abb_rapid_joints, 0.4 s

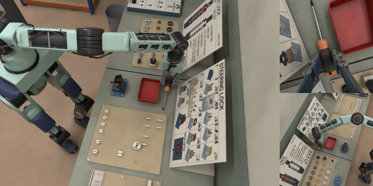R joints -13 78 47 51 -53 69 -54, 599 338 833, 1 -5 -100, -96 -29 1, 32. Torso joints 397. Base. Camera 762 -244 1768, -24 42 -87, 87 50 0
MoveAbsJ [-13.4,77.6,47.4,51.3,-53.4,69.4,-54.0], vmax, fine, tool0;
g_MoveTo 31.6;
Set_torso [397.4];
Set_base [0.0,0.0,0.0];

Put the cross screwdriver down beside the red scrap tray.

MoveAbsJ [-11.9,78.6,48.1,52.3,-52.8,66.9,-54.9], vmax, fine, tool0;
g_MoveTo 27.1;
Set_base [0.0,-0.1,0.0];
